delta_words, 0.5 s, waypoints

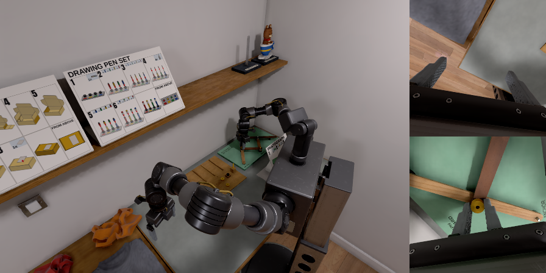R 242 1135 1389, 0 100 0, 49 0 -87, 24. L -197 840 545, 0 100 0, 49 0 87, 110. Base. Camera 1201, -2 59 80, 100 4 0

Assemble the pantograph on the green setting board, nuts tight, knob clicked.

R near 1 cw 44 close 6 L right 0
